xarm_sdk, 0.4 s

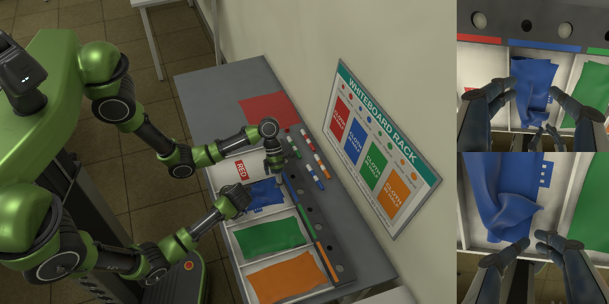R 402 170 34, 4 2 -100, 58 -81 1, 7, tips 0 -13 146, 12 11 147, -12 11 147. L 554 295 102, 0 0 -100, 38 -92 0, 51, tips 0 35 145, 12 -34 147, -12 -33 146. Base. Camera 512 -461 1227, -10 61 -78, 99 10 -6
right.set_servo_cartesian([402.3, 169.8, 33.5, 179.4, -2.6, 35.8])
right.set_gripper_position(45)
right.move_thumb(0.0, -12.8, 145.6)
right.move_index(11.5, 10.7, 146.8)
right.move_middle(-11.5, 11.0, 146.7)
left.set_servo_cartesian([553.6, 295.2, 101.6, -180.0, 0.1, 22.6])
left.set_gripper_position(343)
left.move_thumb(0.0, 34.7, 145.2)
left.move_index(11.5, -33.6, 146.8)
left.move_middle(-11.5, -33.0, 146.4)
base.move(0.0, 0.0, 0.0)

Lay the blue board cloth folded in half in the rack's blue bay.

right.set_servo_cartesian([403.2, 170.2, 36.0, 179.1, -3.0, 37.9])
right.set_gripper_position(64)
right.move_thumb(0.0, -16.5, 145.6)
right.move_index(11.5, 14.9, 146.8)
right.move_middle(-11.5, 15.1, 146.7)
left.set_servo_cartesian([553.6, 295.2, 101.5, -180.0, 0.1, 22.6])
left.set_gripper_position(345)
left.move_thumb(0.0, 35.5, 145.4)
left.move_index(11.5, -34.4, 147.2)
left.move_middle(-11.5, -33.2, 146.4)
base.move(0.0, -0.1, 0.0)
